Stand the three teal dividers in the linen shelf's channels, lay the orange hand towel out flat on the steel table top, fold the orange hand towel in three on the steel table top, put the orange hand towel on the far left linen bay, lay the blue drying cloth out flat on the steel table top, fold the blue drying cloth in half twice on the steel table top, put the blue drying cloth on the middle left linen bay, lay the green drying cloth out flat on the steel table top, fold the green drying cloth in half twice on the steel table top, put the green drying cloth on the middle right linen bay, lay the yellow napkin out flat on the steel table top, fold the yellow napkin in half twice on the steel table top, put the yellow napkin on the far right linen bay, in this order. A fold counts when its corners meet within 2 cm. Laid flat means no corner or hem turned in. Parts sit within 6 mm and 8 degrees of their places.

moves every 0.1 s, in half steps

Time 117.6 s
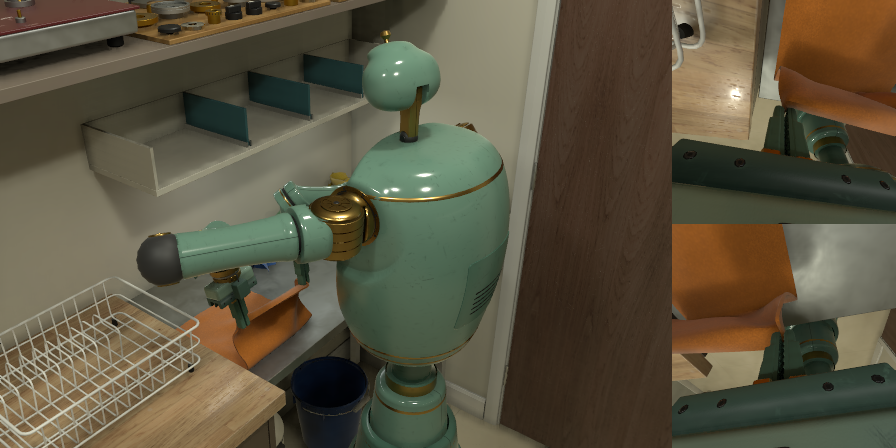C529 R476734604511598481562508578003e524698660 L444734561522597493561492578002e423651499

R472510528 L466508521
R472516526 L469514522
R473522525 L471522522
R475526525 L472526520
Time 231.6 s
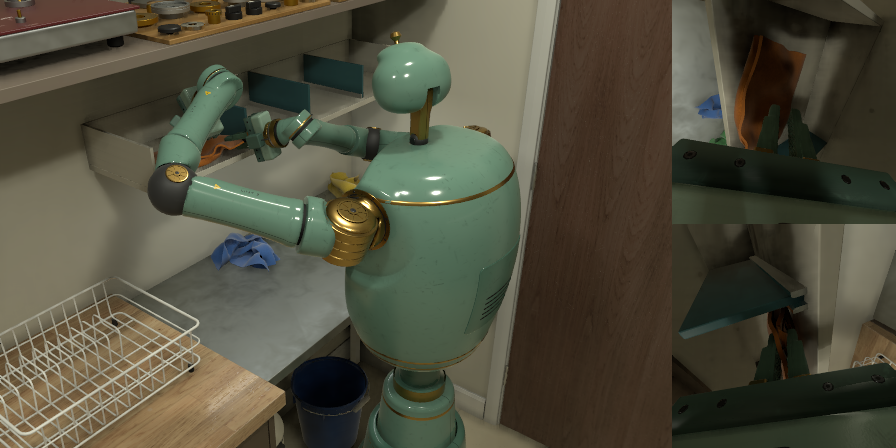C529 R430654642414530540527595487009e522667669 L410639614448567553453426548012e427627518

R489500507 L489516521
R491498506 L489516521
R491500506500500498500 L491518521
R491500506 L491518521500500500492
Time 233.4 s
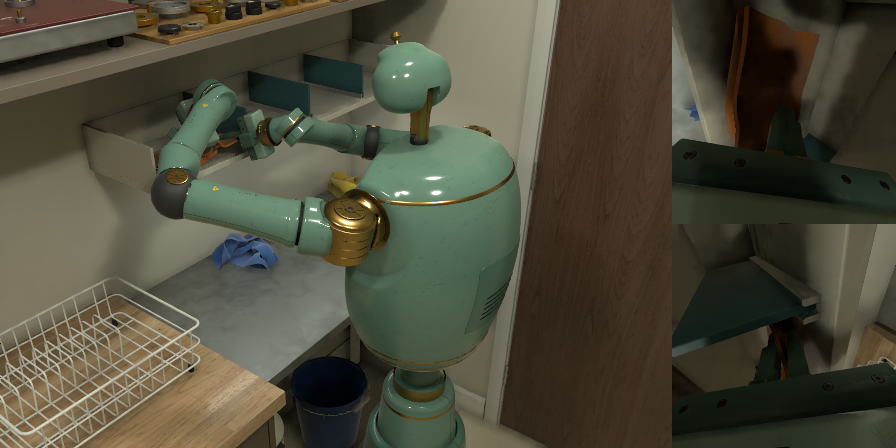C529 R426654644414531540528595487009e522665669 L406648624449567554453426548000e426632525

L501514504
L503516505
L503518505
L503518505
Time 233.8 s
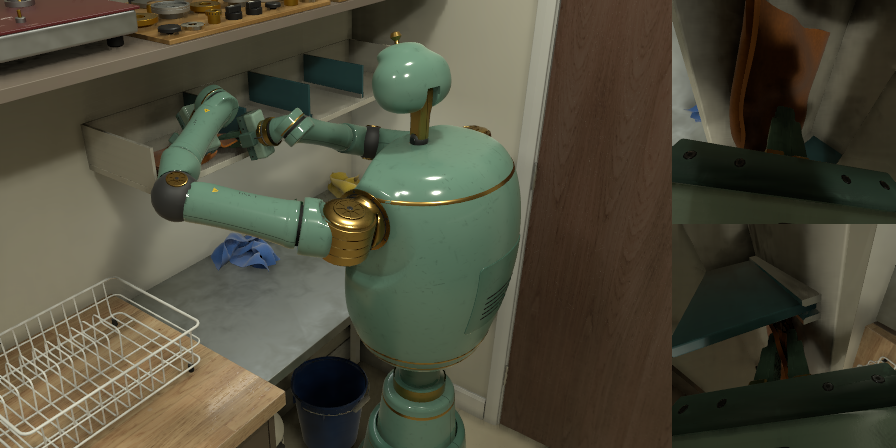C529 R426654644414531540528595487009e522665669 L406652625449567554453426548000e425634526

L503516505
L503514505
L501510504
L500506502
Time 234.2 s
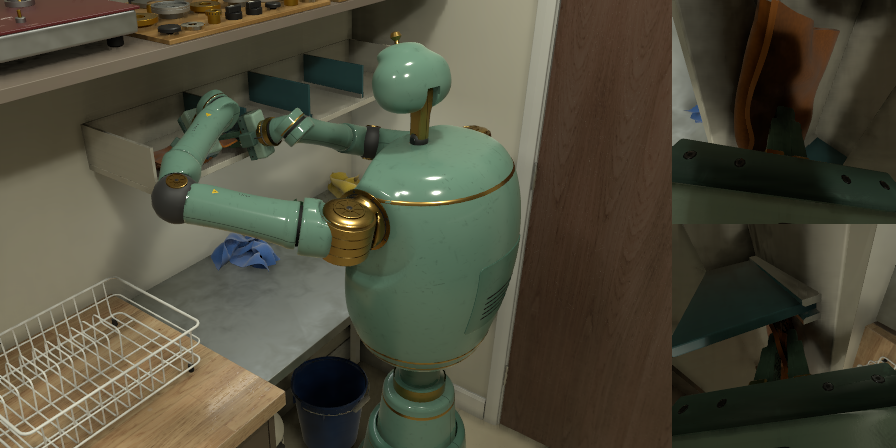C529 R426654644414531540528595487009e522665669 L407655626449567554453426548000e425636527

hold
hold
R500498500500500500514
R500494500500500500523
R500492500
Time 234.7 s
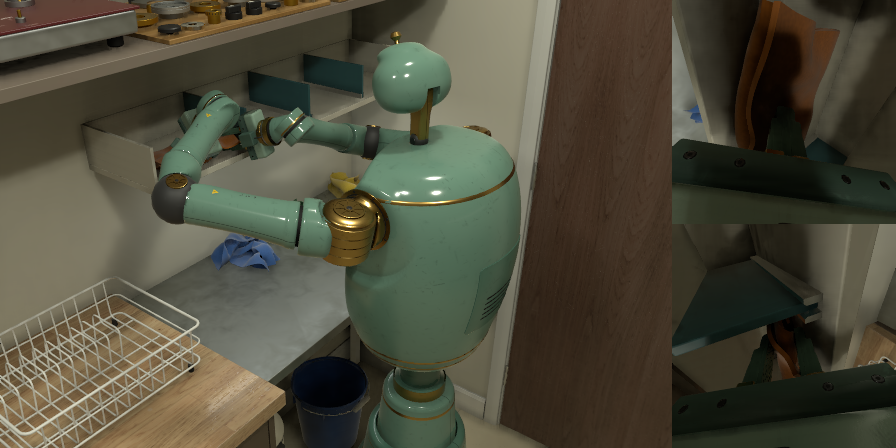C529 R426653644414530540527595487031e521665669 L407655626449567554453426548000e425636527

R502496500
hold
hold
hold
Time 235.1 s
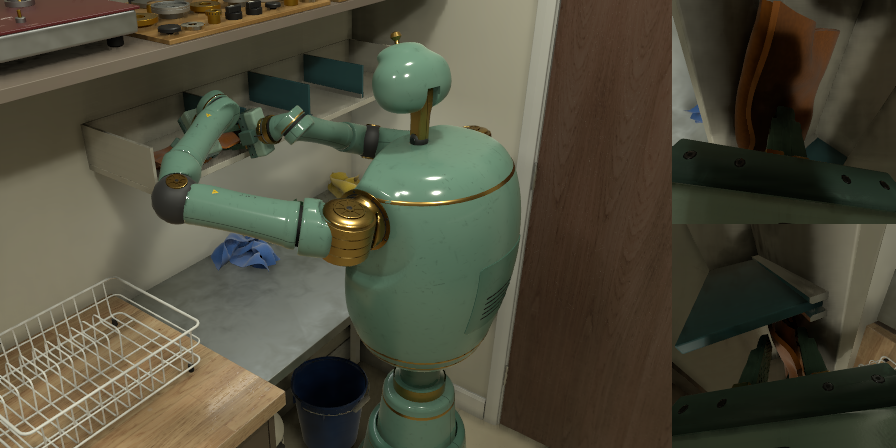C529 R426653644414531540528595487032e521665669 L407655626449567554453426548000e425636527

R506498499
R511498495
R515500492
R518500491
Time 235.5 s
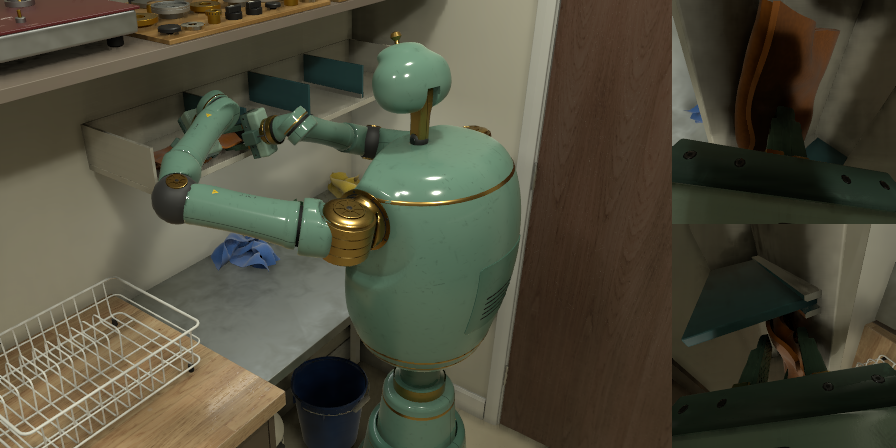C529 R428653643414531540528595487032e522665669 L407655626449567554453426548000e425636527

R522498488
R524498488
R524498488
R520500489
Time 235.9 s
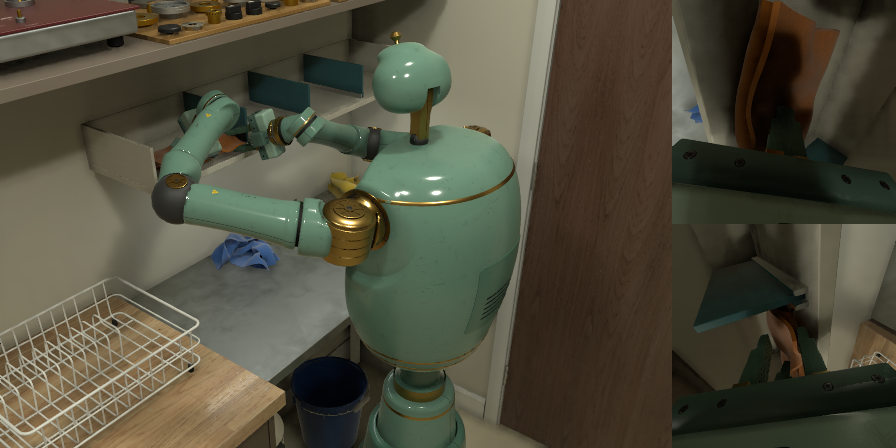C529 R433652641414531540528595487032e522667669 L407655626449567554453426548000e425636527

R514502490
R509502494
R505500497
hold
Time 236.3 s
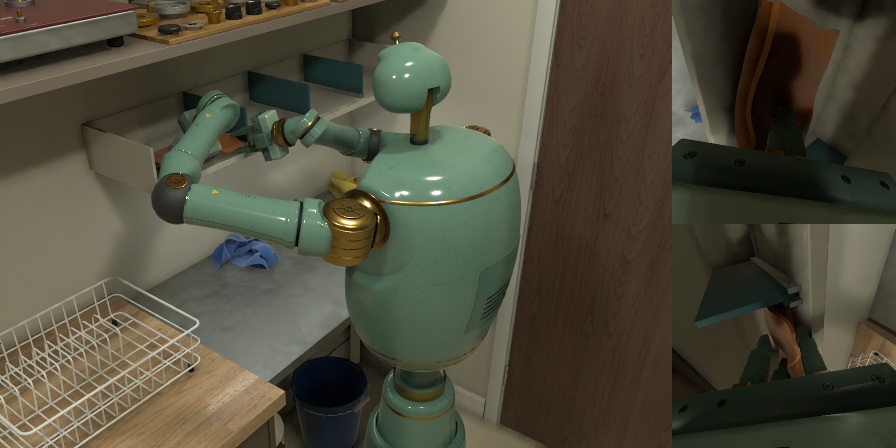C529 R435653639414531540528595487032e523668669 L407655626449567554453426548000e425636527

hold
hold
R498500500500500500492
R497500503500500500484
R497500503
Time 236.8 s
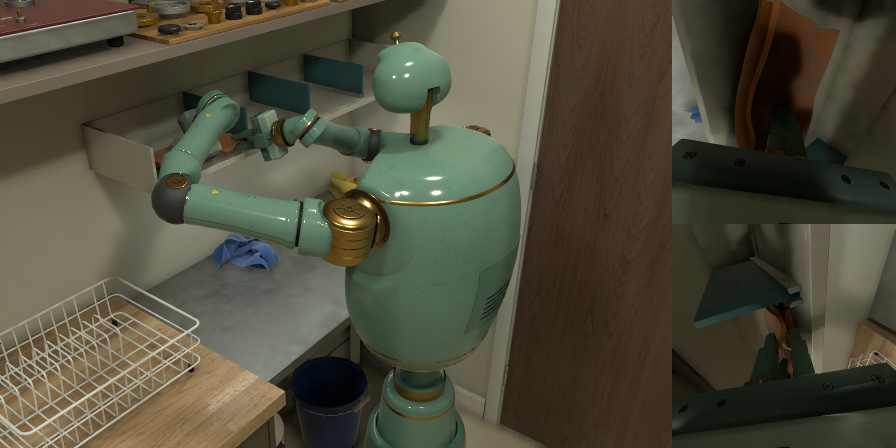C529 R435653640414531540528595487016e522668669 L407655626449567554453426548000e425636527

R497500505500500500493
R497500505
R497500503500500500495
R497502503
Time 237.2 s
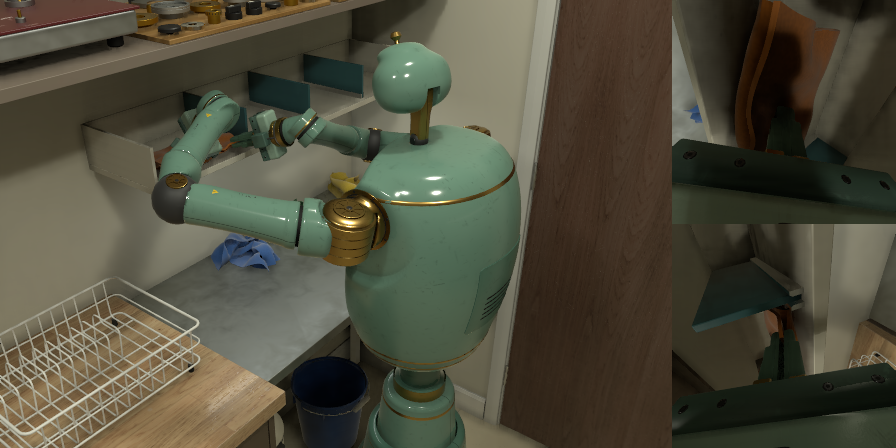C529 R434653640414531540528595487003e523668669 L407655626449567554453426548000e425636527

R496502501
hold
hold
hold
R500494502500502498500
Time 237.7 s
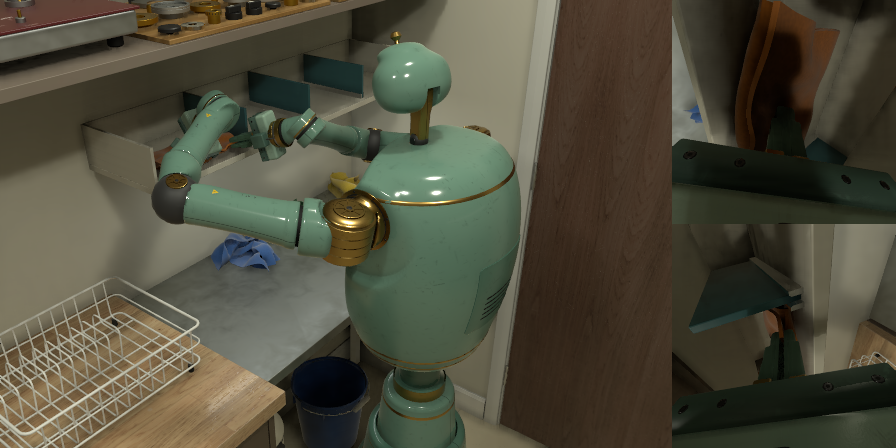C529 R434653641414531540528595487003e523668669 L407655626449567554453426548000e425636527

R499490502
R495484503499504496500
R491482506497506495500
R491482506496508493500
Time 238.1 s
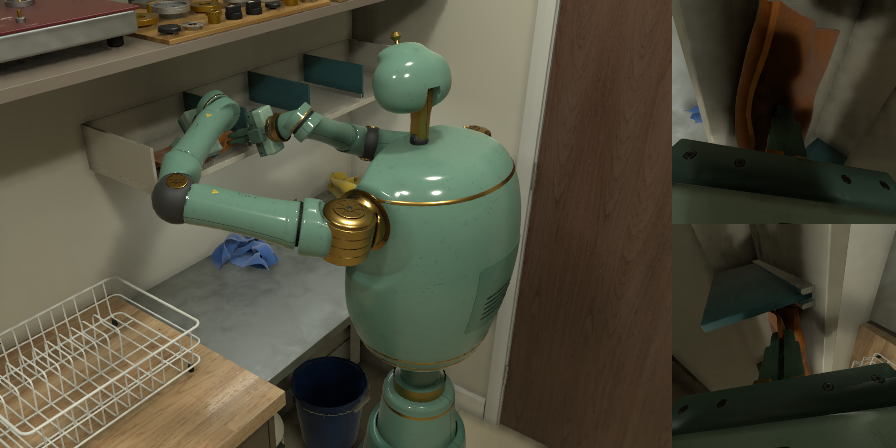C529 R432650642416534542530594484003e520665667 L407655626449567554453426548000e425636527

R491484506496508493500
R488488509496508493500
R486492512496510493500
R485496512494510493500e484480486
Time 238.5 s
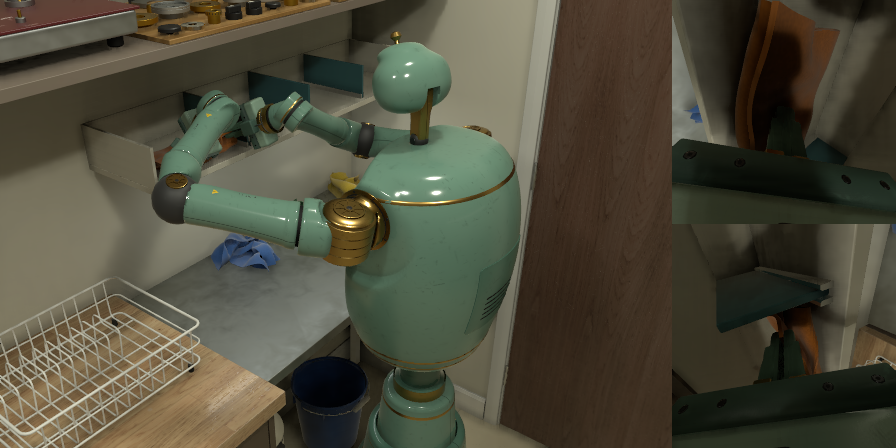C529 R430648644421540547534592480003e516662664 L407655626449567554453426548000e425636527

R481498515494510491500
R483500513496510491500
R488504509496508493500
R493508506
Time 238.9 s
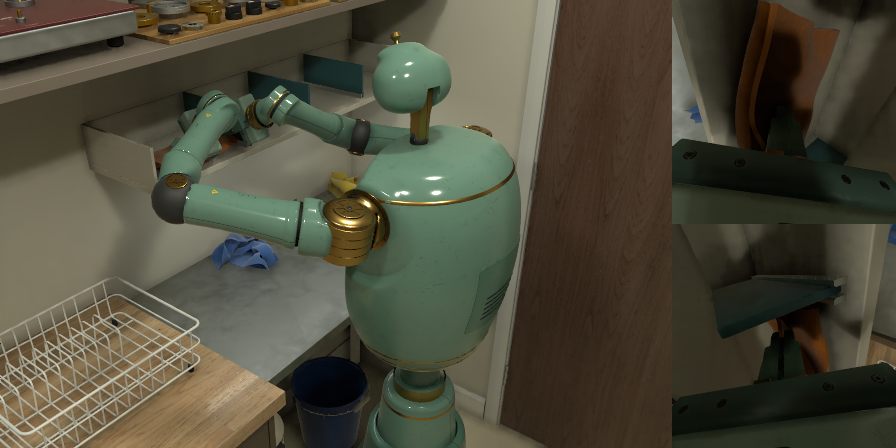C529 R426648646427547550538589473003e513658660 L407655626449567554453426548000e425636527

R496512507
R497516505
R499514502
R500510500
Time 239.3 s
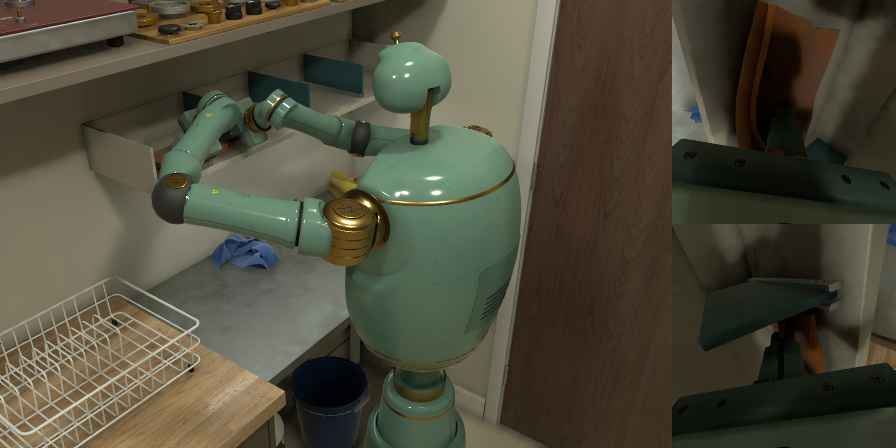C529 R425651647427546550538589473003e514660661 L407655626449567554453426548000e425636527

hold
hold
hold
R500498500500500498514
R500498500500500498515
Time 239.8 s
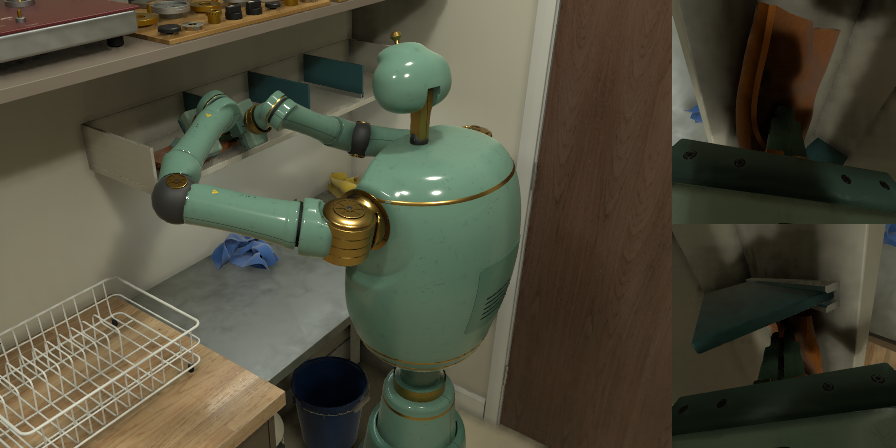C529 R425651647427547550538588473008e514660661 L407655626449567554453426548000e425636527

R500498500
R502496500
hold
hold
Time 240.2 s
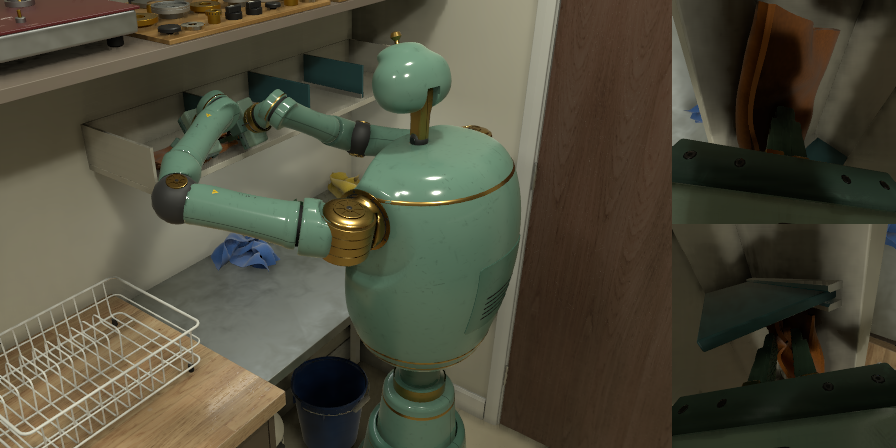C529 R425651647428547550539588473018e513660661 L407655626449567554453426548000e425636527

hold
hold
R505498497500500500504 L502496500
R513496493 L501490498
R519494487500500500497 L501484496
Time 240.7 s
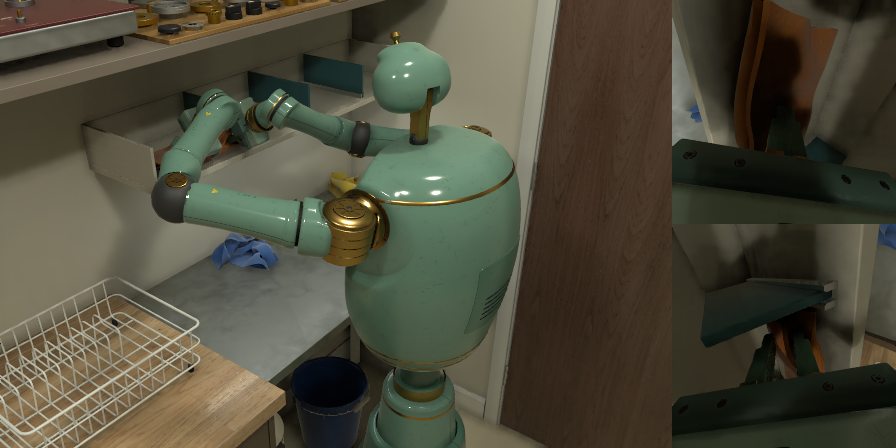C529 R427651646428547550539588473021e514660661 L407654626449567554453426548000e425635527

R523494484 L502480491500500500514
R522492480498502499506 L505476486500500502506
R520490480495504495509 L506476482503500503506
R516488481494504491500 L504476476505500505500
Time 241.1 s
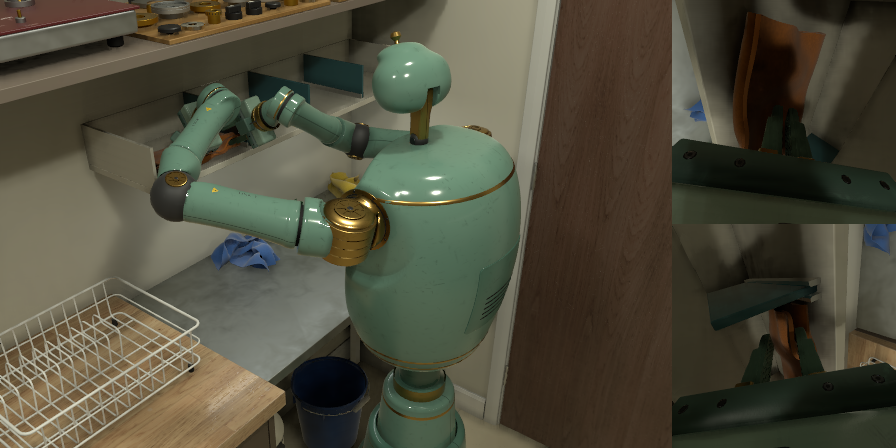C529 R431649642429550550540586470028e513661659 L408649623448565555455424547007e425633524

R512486481496504491503 L503476470505500505504
R509484479494504491500 L504476466503500505500
R507482478494502491503 L505480462503500503504
R505482478494502491500e487470483 L505482462505500503500
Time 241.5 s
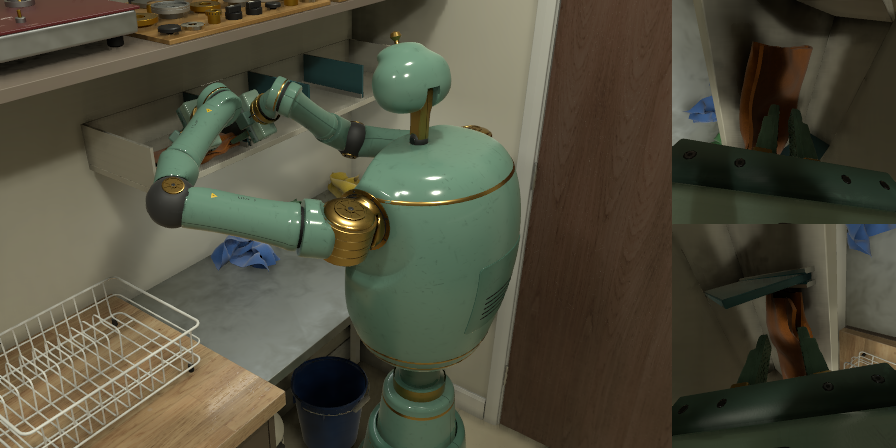C529 R433646638434557549546582466034e509658654 L408645615445562557457421545013e425633517

R505482478494504493503e491462488 L505484462505500505504
R505482480496502493500e492462492 L505486464
R508484482497502495500e495464495 L507488463502500501504
R506482482e497464497 L508490465
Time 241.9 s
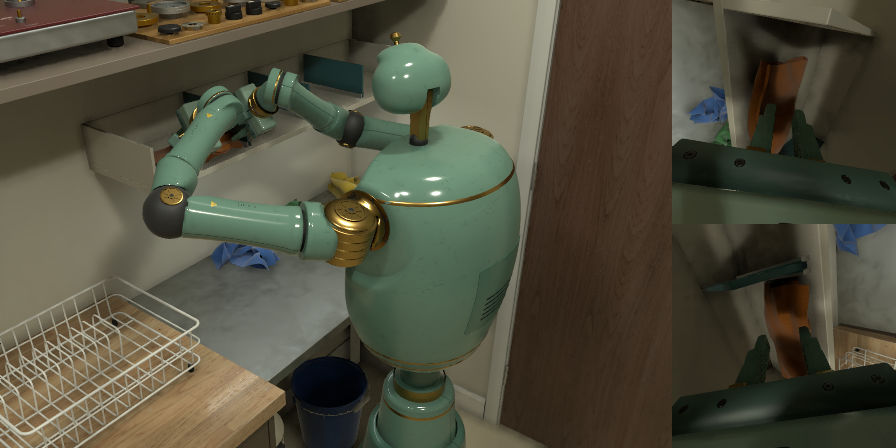C529 R434642634438561549548579462037e507650652 L409642607444559559459419542021e426633509

R503480481500500500503e499464496 L508488467500500500505
R503482481500500500500e501466498 L510490466
R504480483e501466496 L511490464500500500504
R504482484e501468496 L509492465
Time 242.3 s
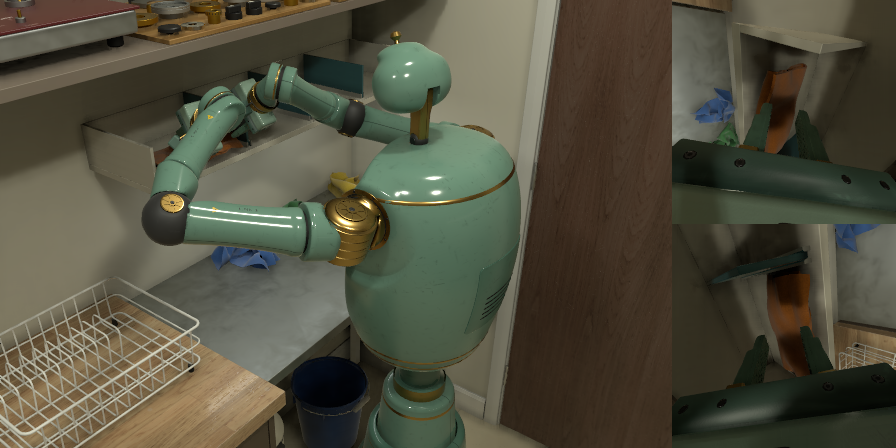C529 R435638630438561549548579462040e507642652 L412640599444559559459419542030e427633502

R504482483500500500503e503468497 L509492465500500500504
R502484485e500468494 L510492466
R500486485e503474495 L511492470
R501490489e503478497 L509496477
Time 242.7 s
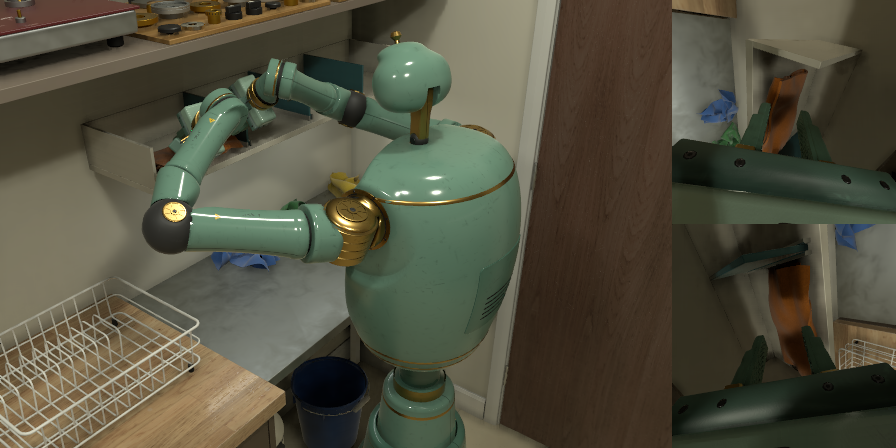C529 R435635626438561549548579462043e508636651 L413638593444558559459419542034e429633495

R502492491e504480499 L504496484
R501496496 L502500491
L501498496498500500505
hold
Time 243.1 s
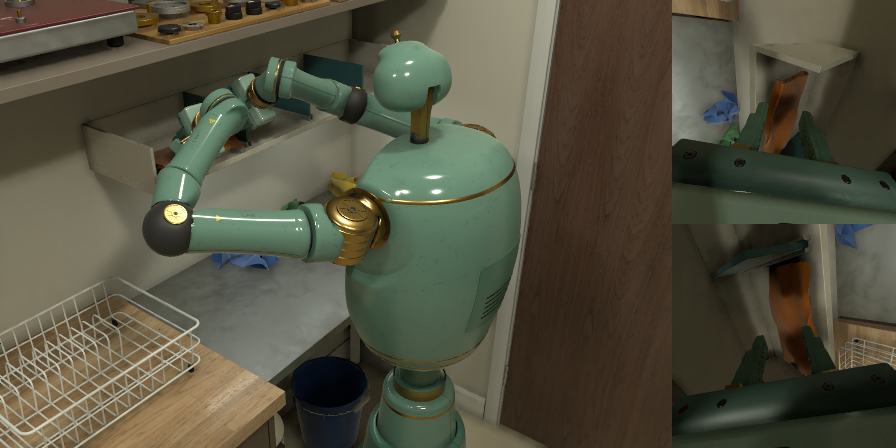C529 R435634626438561549548579462043e508633650 L414638591444559558459419543039e430633493

L502498501500500500497
L502500501
hold
hold
hold
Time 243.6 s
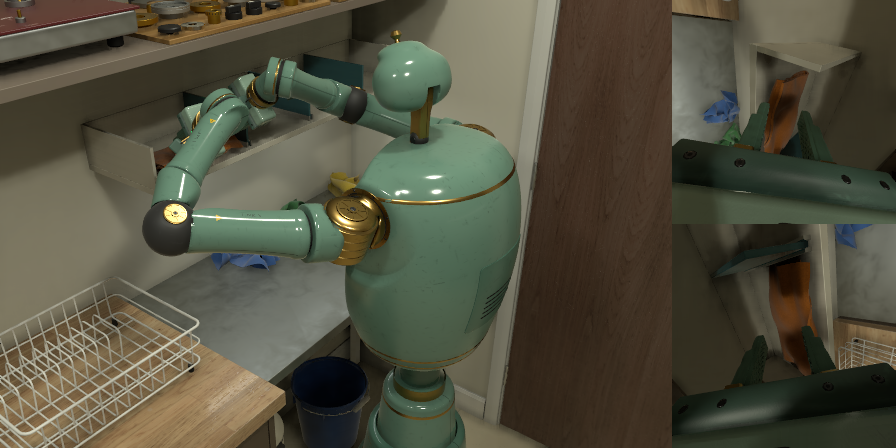C529 R435634626438561549548579462043e508633650 L414638591444559558459419543036e430632493

R501502506500500500503 L500500508500498500500
R499504511500498500492e507498511 L501500518500496500493
R498506515 L501500529500494500500
R497508519500498502481 L501502535500494500493
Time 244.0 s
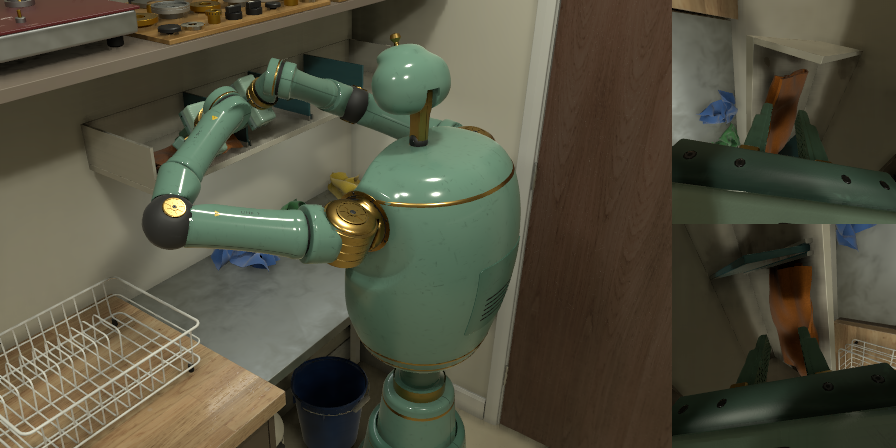C529 R434636628437561548549579463027e509633652 L414638595442559556458419541023e429632498

R493510520 L498502540500494500500
R491512523500496502493 L499506544500492500495
R488512526 L494508543500492500500
R486514526502496501492 L492508541500492500494
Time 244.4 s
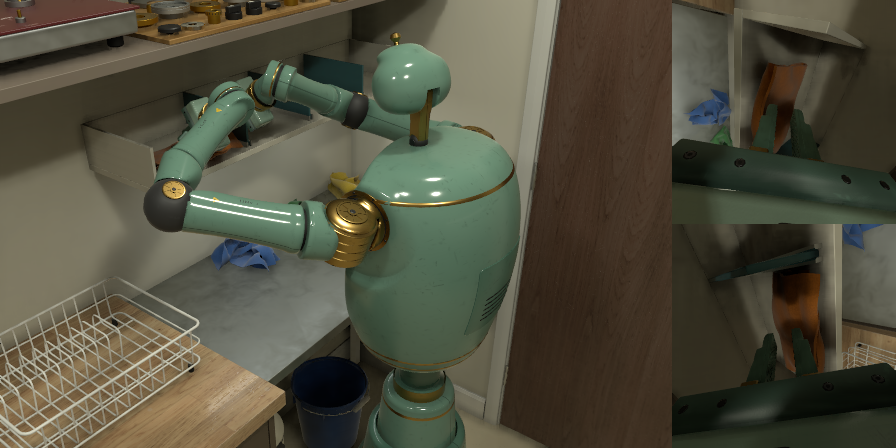C529 R432638633436560547549580464012e510638655 L412640605439559553455420539012e427630508

R486510524 L489510538500492502500
R485510522500498502497 L486510535500492502497
R481510523500498502500 L482508534
R478512526 L475510533500496500500
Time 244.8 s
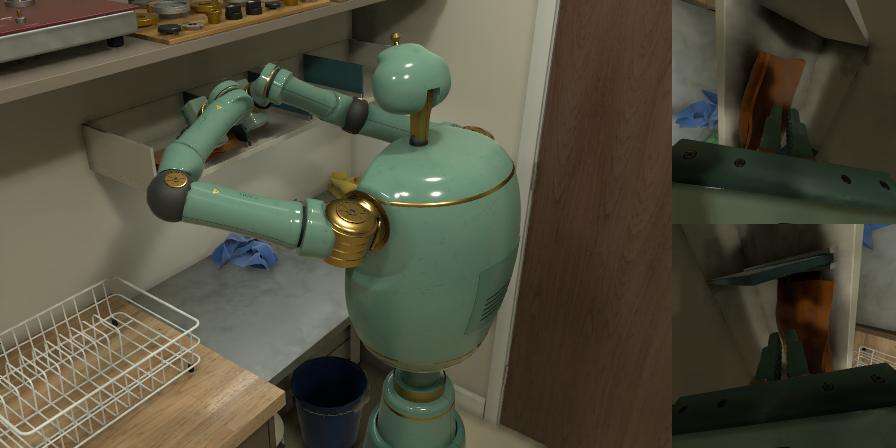C529 R428641638434559546549580466008e510642656 L409642612437559550454419537008e426629517

R474512529 L470514535e499504527
R473512530500500502492 L468516537502500500492
R474512527 L472516534
R477514522 L475520525
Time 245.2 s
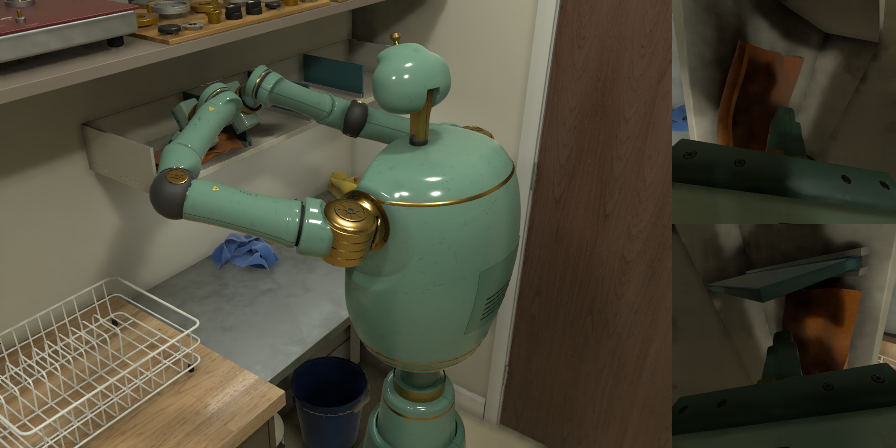C529 R421644645434559546548581466000e510644657 L402646620437559550453420536000e426631523

R486518512 L485522514
R495524503 L495524505
R500530500 L500524502500500502500
R502534500 L500524500
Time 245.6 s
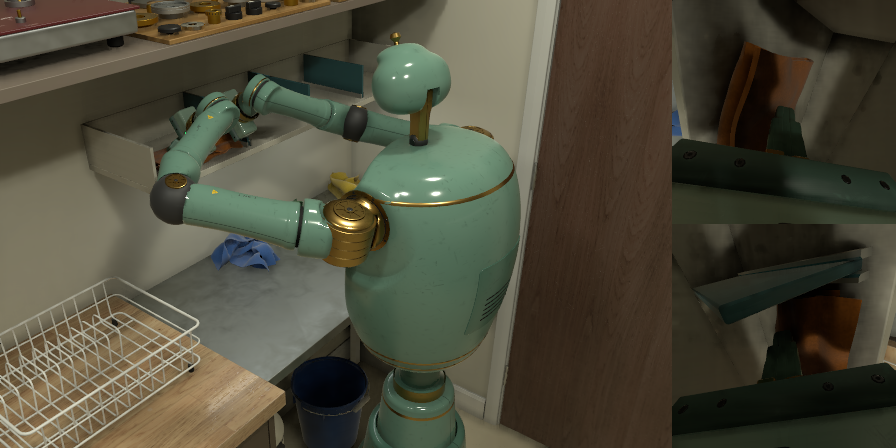C529 R420650646434559546548581466000e510648657 L400652622436559550454419536000e425635524

R502530500 L500522500
R502524500 L502516500
R502512500
R502506500
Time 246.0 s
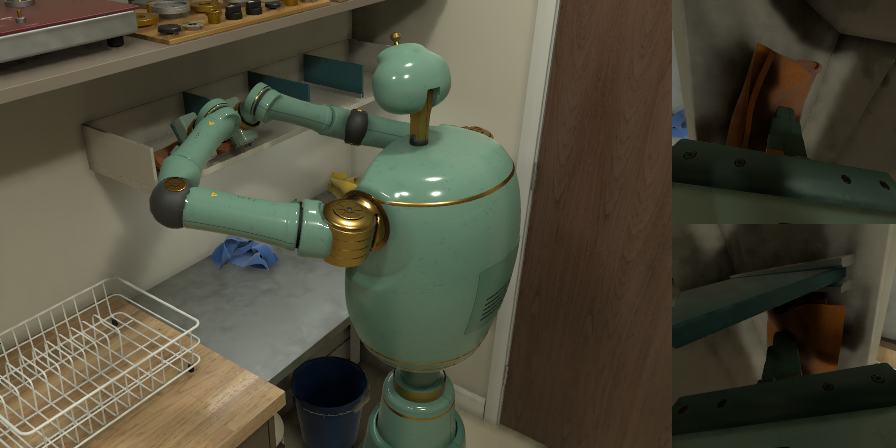C529 R420653646433558547548581466000e511651658 L400654622436559550454419536000e425636524

L500502500
hold
hold
hold
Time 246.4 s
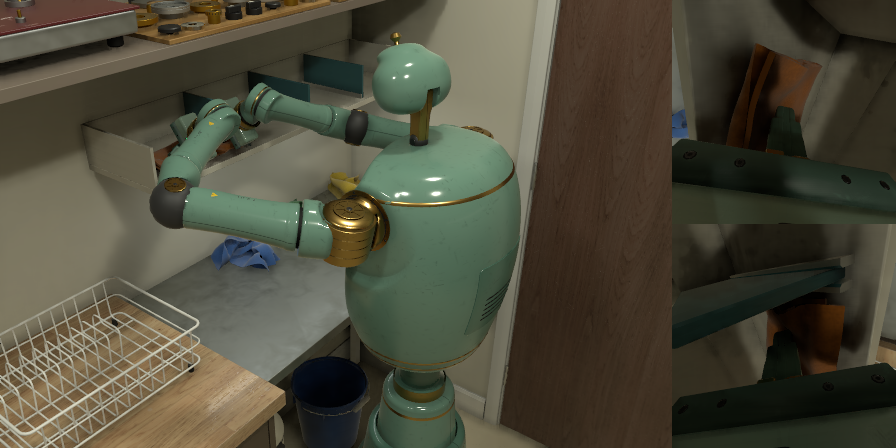C529 R420654646433558547547581466000e511651658 L400655622436559550454419536000e425637524

hold
hold
R501504498 L503500497
R502504493 L505500495
R505504488 L506500490
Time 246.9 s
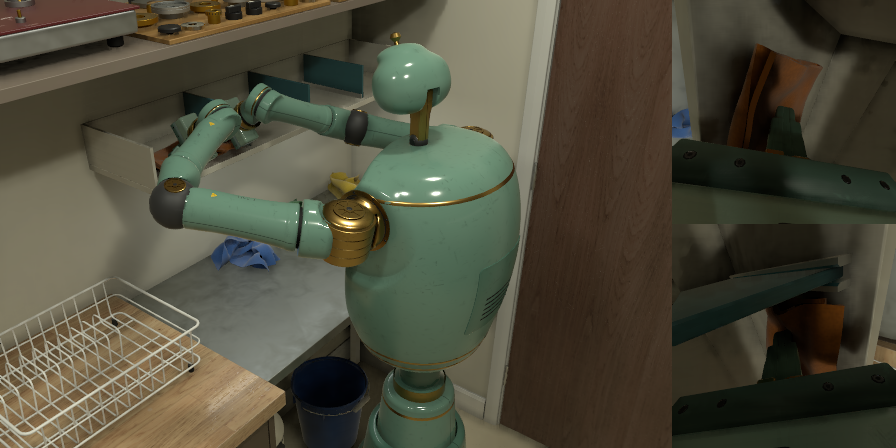C529 R421654646433558547547581466000e511651658 L401655621436559550454419536000e425637524

R509504485 L507500488
R510504483 L509500485
R512504482 L510502483
R512504481 L510502483
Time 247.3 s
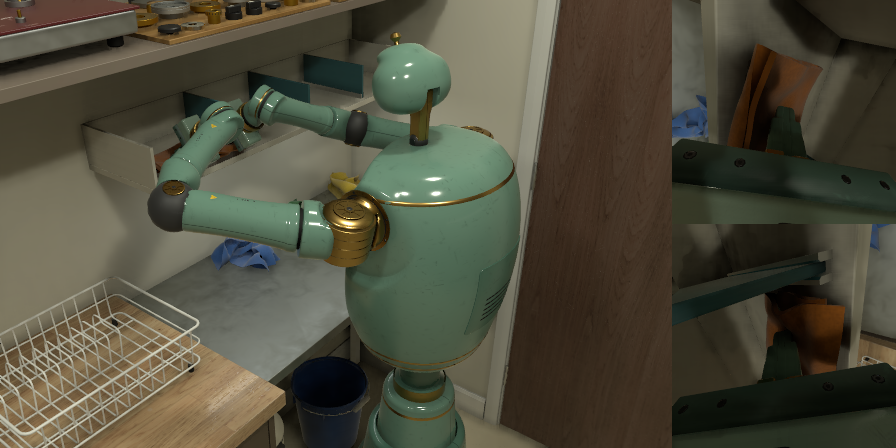C529 R423654642433558547547582466000e511651658 L402655618436558550454419536000e425637521

R510504481 L508500483
R510506481 L508500483
R509506479 L508500483
R511504479 L509500485
